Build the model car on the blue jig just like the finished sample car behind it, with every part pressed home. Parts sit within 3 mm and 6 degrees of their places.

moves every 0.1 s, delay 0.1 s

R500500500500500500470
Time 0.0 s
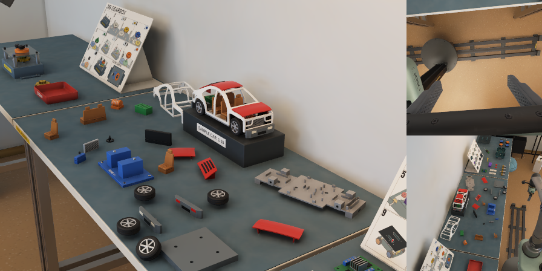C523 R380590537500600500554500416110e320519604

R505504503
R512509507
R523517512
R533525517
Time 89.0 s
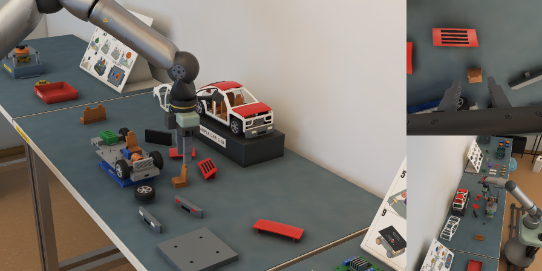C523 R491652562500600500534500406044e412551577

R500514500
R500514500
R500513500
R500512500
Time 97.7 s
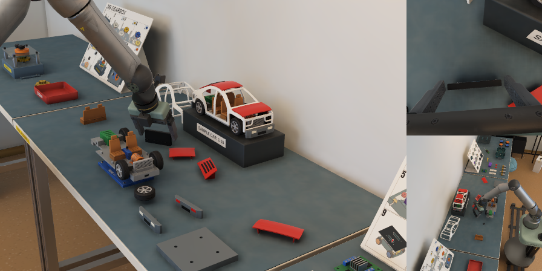C523 R470664626517589542592500462099e405544577

R500500500500500500460
R500500500500500500460
R500500500500500500460
R500500500500500500490
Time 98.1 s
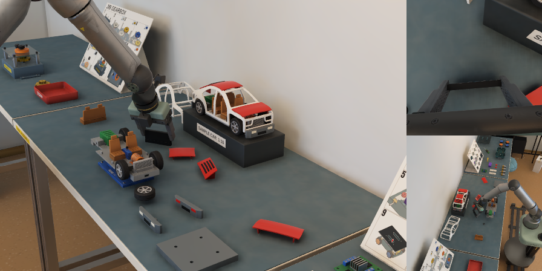C523 R470664626517589542592500462083e405544577

R500500500500500500490
R500500500500500500490
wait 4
R500489500500500501500
R498478501500501503500
R492475502500506510500
R486479504500511518500
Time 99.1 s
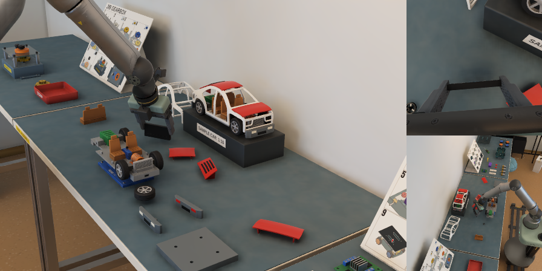C523 R469658626514590542592504460083e402542577

R479489506499516527500
R475498507498520533500e504512519
R474504508495522535500
R473505508493521535500
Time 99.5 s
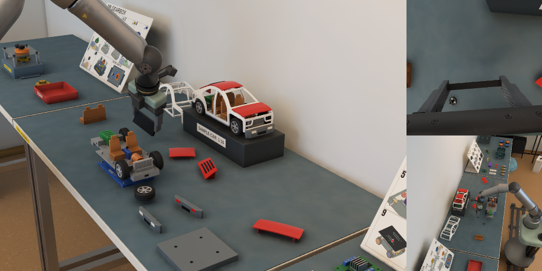C523 R458654629482590539563541434083e401545586

R473505507490521535500
R473505507488520535500
R473504507486519534500
R474504507484518534500
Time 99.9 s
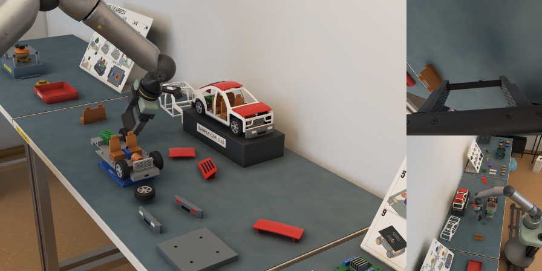C523 R447656632452580535520549415083e406553591

R474503507481516533500
R475503507480514532500
R478502506482512528500e511527513
R483501505484509523500
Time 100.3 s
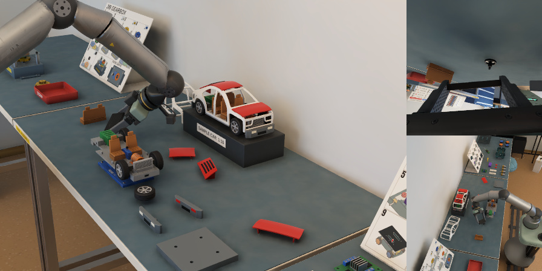C523 R436657635424559529480521404083e412565596

R487500504488506516500
R492501502493503510500
R496501501497501505500
hold
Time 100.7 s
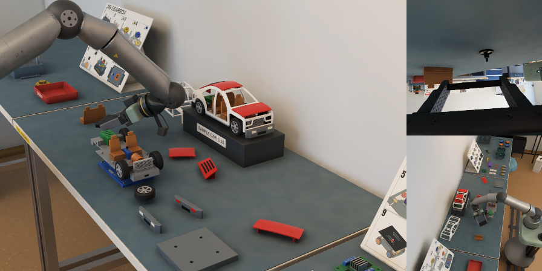C523 R431657636415545527470500405083e415573600

hold
R500499500500500500500
R501501500
R503508499
R505514498500500501500
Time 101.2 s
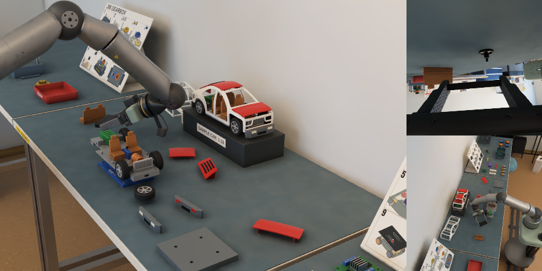C523 R431657637415545527470500405083e415573600

R504515499
R502512500
R500509500
R500508500
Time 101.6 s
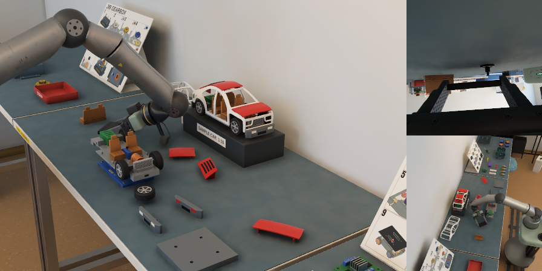C523 R433663636414544527470500405083e418578600

R500508500
R500507500
R500505500
hold
